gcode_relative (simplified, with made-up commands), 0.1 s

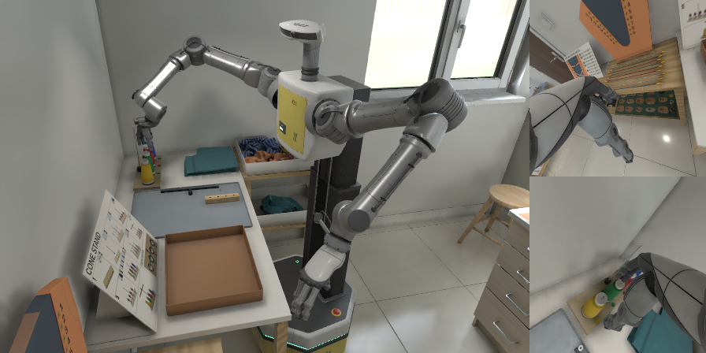R 616 -473 218, 6 1 -100, 23 -97 1, 82, tips 11 2 134, 26 100 135, 6 101 135, -11 43 71. L 377 618 213, 0 0 -100, -92 -40 0, 104, tips 9 10 133, 25 -112 135, 6 -113 135, -11 -113 131. Base. Camera 784 1188 948, -37 -79 -49, -91 42 2

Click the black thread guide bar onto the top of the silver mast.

T1 G91 G1 X-6.9 Y7.8 Z-5.7 A-0.1 B0.1 C3.6 S65.7
T1 M100 (thumb) -0.4 3.5 -0.3
T1 M100 (index) 0.0 -4.2 -0.3
T1 M100 (middle) 0.0 -3.5 -0.4
